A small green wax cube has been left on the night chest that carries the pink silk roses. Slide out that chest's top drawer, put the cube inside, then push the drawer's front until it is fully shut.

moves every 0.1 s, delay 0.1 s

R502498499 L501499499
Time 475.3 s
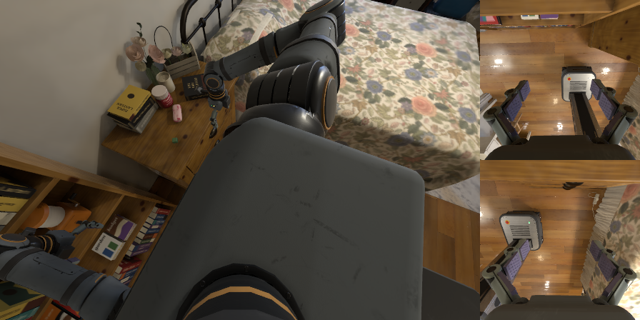C569 R477658363500600500540500591106e546560351 L367658233500600500541500591106e441612199 E434569

E507490
E524465
R501498498 E545434
E561411
E562409
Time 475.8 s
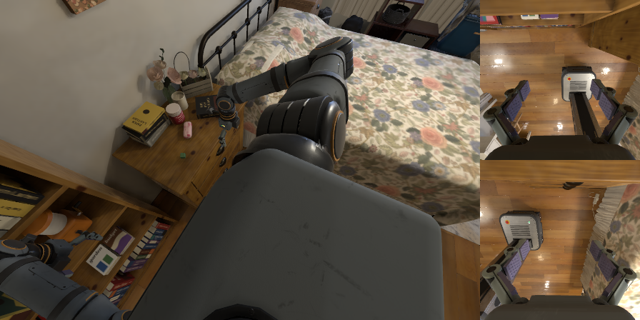C560 R491661362500600500550500587106e558562343 L367661244500600500550500587106e437615203 E440560

E548430
hold
hold
hold
hold
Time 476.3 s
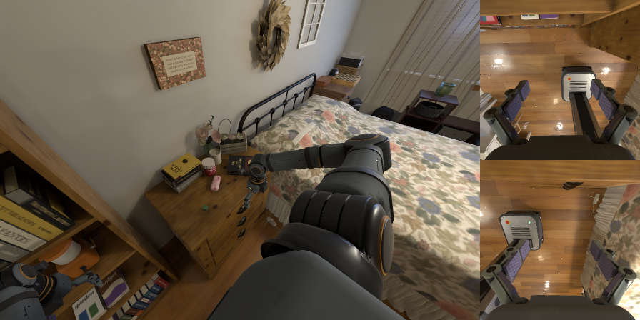C544 R516667357500600500566500575106e579569325 L373667265500600500566500575106e433621211 E451543

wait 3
R501500498e500502500 L500501498
R501504498e500506500 L500505498e499505501
R501510498e500512500 L500511498e499511501
R501518498e500520500 L500519499e499519501
R501525499e502532497 L500526499e499525501
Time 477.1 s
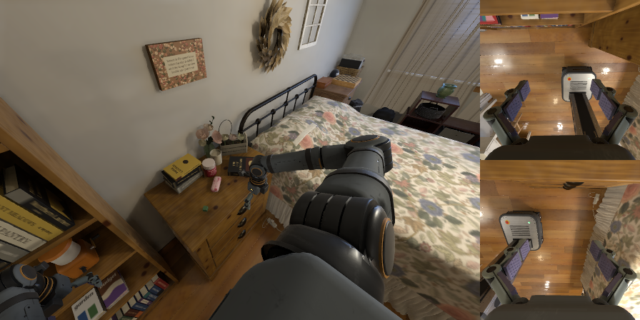C543 R517667356500600500566500575106e579569325 L373667265500600500566500575106e433621212 E451543

R501532499e504548491 L500533499e499529500
R501534499e504554488 L500535499e500530500
R501533498e503550490 L500534498e500530500
R501531498e502542494 L500531498e499529500
R501529498e501537497 L500530498e499529500
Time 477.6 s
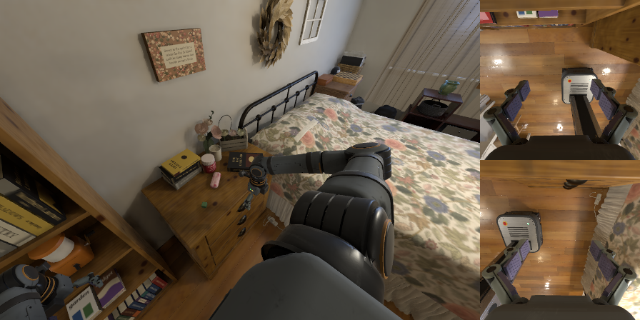C543 R517669356500600499566500575106e580574322 L373669265500600500566500575106e433621211 E451543

R500527498e500531499 L500528499e499529501
R500528499e500531499 L500528499e499529501
R500528499e500531500 L500529499e499530501
R501529499e500532500 L500529499e499530501
R501529498e500531500 L500530499e499530501
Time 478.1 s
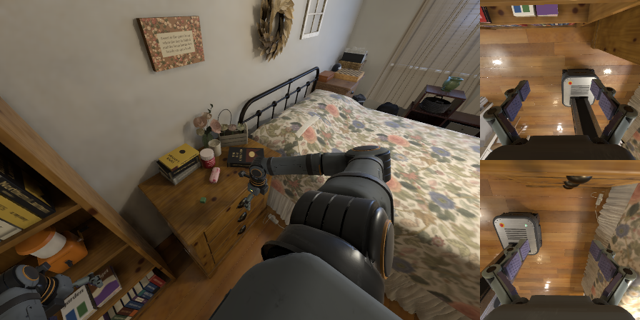C543 R517669357500600500566500575106e581575322 L372669265500600500566500575106e433621211 E451543

R501529498e500534498 L500530499e500530501
R501528498e500533499 L501529499e500530501
R500528499e500533499 L501529499e500529500
R501528499e500532499 L501529499e500530500
R501527499e500529500 L500528498e499529500
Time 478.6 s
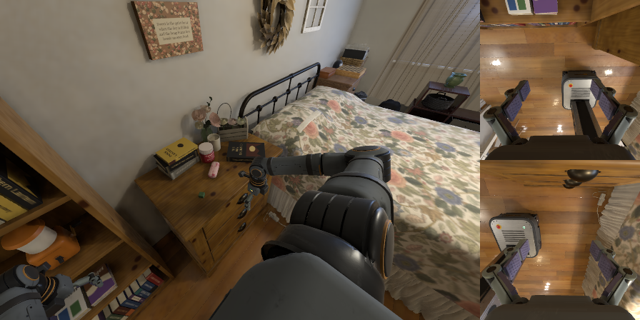C543 R517669356500600500566500575106e581575322 L372669265500600500566500575106e433621212 E451543

R501527498e500528501 L500527498e499528500
R501523498e498518506 L500524498e499528501
R500518498e496505511 L500519499e499526501
R500511499e496499510 L500512499e499518501
Re497498506
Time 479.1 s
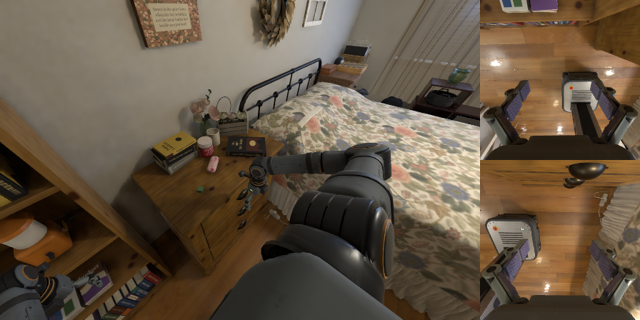C543 R517668356500600500566500575106e580572323 L373668265500600500566500575106e433621212 E451543

hold
hold
hold
R503504501504499500463
R505510505508497500500
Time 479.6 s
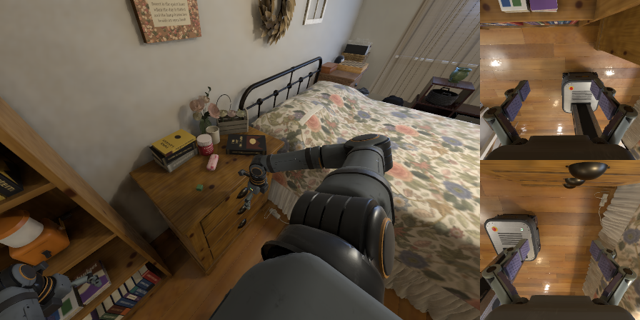C543 R517667357500600500566500575106e579569325 L372667265500600500566500575106e433621212 E451543

R507518510514495499500 L500500499
R508523513518493499500
R508525515522492499500
R507525515524491499500
R505524515526491498500
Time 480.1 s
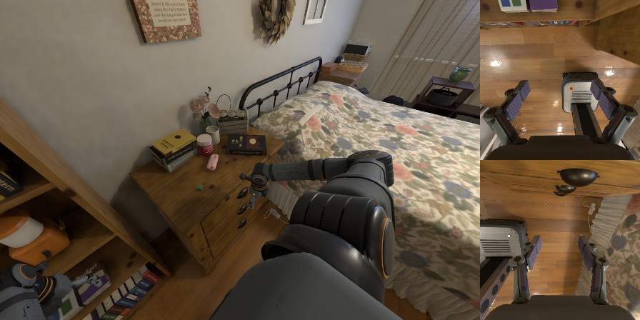C543 R519674361500599516561487578069e582579318 L372667265500600500566500575106e433621212 E451543

R505523513526492498500
R504521512526492498500
R504520511526492497500
R504518509526492496500
R504517508526493495500
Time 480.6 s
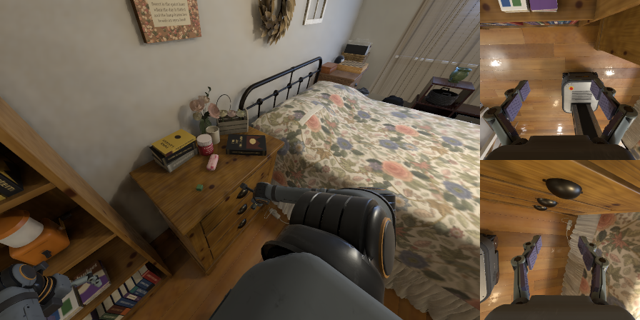C543 R521683366499589546552461576069e584596302 L372667265500600500566500575106e433621212 E451543

R502515506525493494500
R500514505524493494500
R497513503523493493500
R495513501522493493500
R492513500521493492500
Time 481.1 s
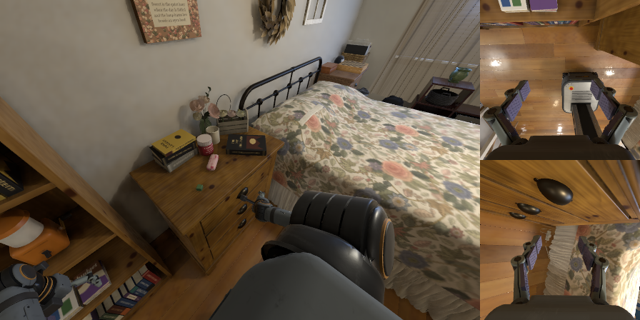C543 R521689370499570571542436564069e578611285 L372667265500600500566500575106e433621212 E451543

R489512499520493491500
R486512498518492491500
R485512498517492491500
R485512498516491490500
R486511499516491490500
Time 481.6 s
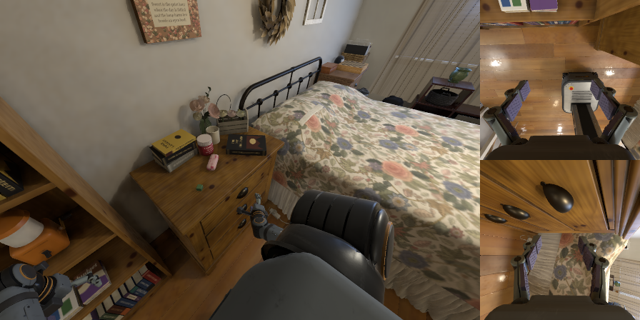C543 R518694370499550586528417549069e567620274 L372667265500600500566500575106e433621212 E451543

R488509501516491489500
R490507503516491489500
R493504505517489488500
R495501508517488488500
R494501514515489490500
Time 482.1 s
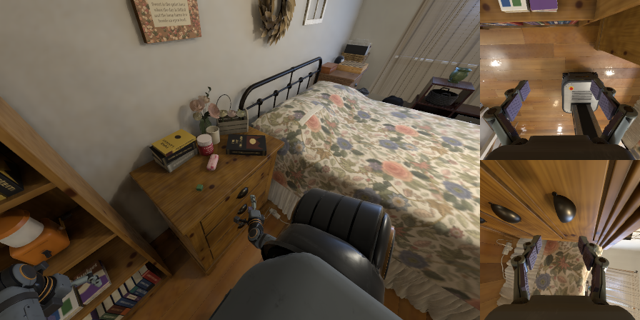C543 R514698371494531595510406532069e556625272 L372667265500600500566500575106e433621212 E451543

R492500522512491492500
R490500530
R489500533
R490500528501498499500
R493499520
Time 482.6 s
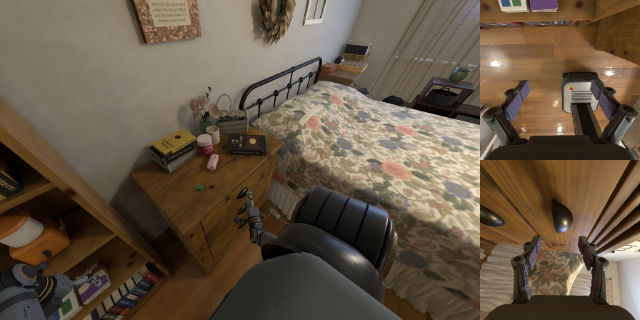C543 R511698380486517597498402517069e548627280 L372667265500600500566500575106e433621212 E451543

R496499511
R498499505500500500500
hold
R500499500
hold
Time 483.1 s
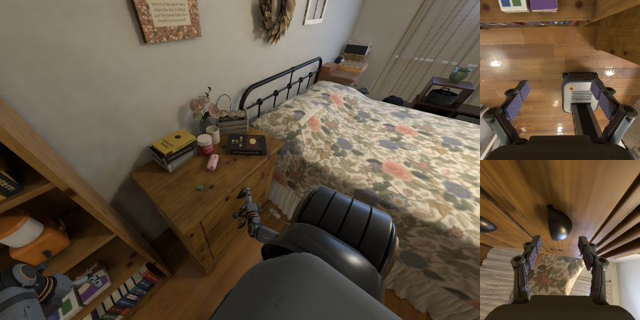C543 R509699385485517597497401517069e545627285 L372667265500600500566500575106e433621212 E451543

hold
hold
hold
R501498499
R501497498
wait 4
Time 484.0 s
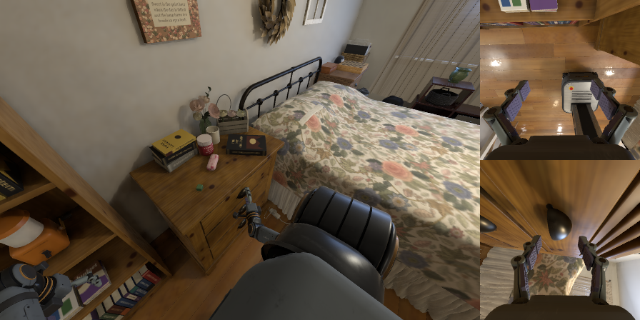C543 R509698385485517597497402517069e545627284 L372667265500600500566500575106e433621212 E451543

R498499501500500500460
R496500503500500500460
R496500503500500500460
R497500502500500500460
R499499500500500500460
R500498499500500500460
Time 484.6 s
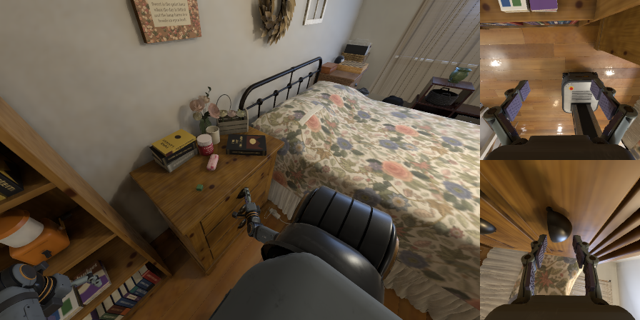C543 R508699386485517597497402517042e544627285 L373667265500600500566500575106e433621212 E451543

R504499495500500500490
R511499489500500500490
R527500476500500500490
R543500461499500500500
R555500450
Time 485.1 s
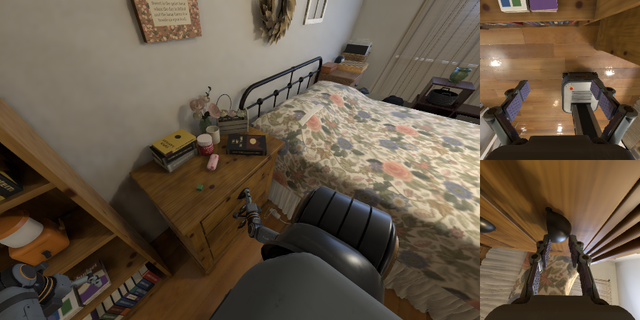C543 R510698384485516597497401516033e546626283 L373667265500600500566500575106e433621211 E451543

R561500445
R562500445
R562500445
R562500445
R561500446
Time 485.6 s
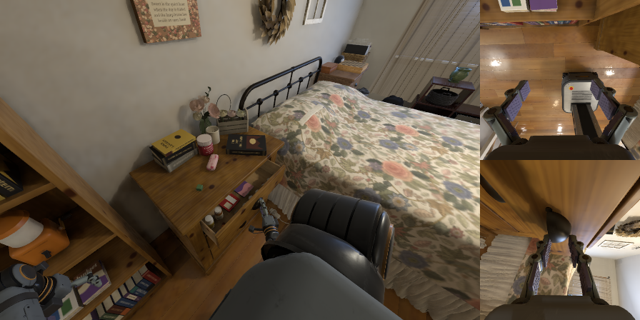C543 R530698366484516597497401516033e563622271 L373667265500600500566500575106e433621212 E451543

R554500452
R544500460
R529500474
R517500485
hold
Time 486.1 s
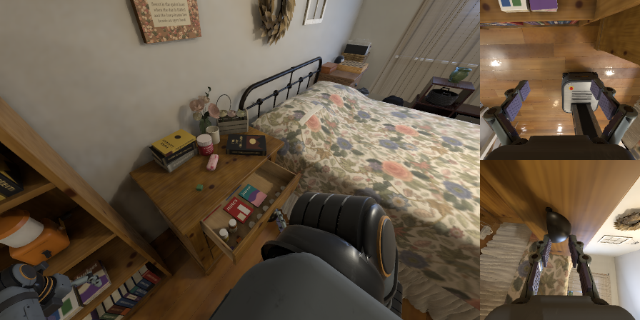C543 R549698350484516597497401516033e573616263 L372667265500600500566500575106e433621212 E451543

R504500496
hold
hold
R503500497498501500526
R504500496
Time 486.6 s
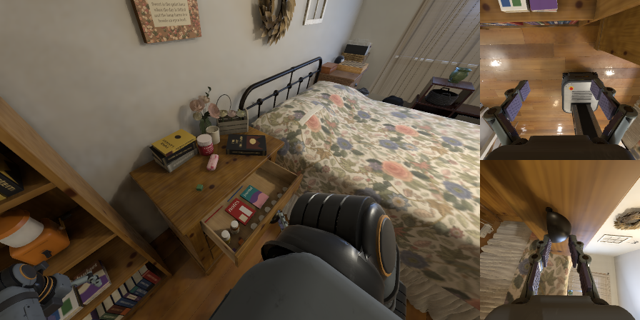C543 R550698348485516598497401516033e574615263 L372667265500600500566500575106e433621212 E451543

R506500494
R505499492
R508497483
R510494472500501501500
R510486463500505506500
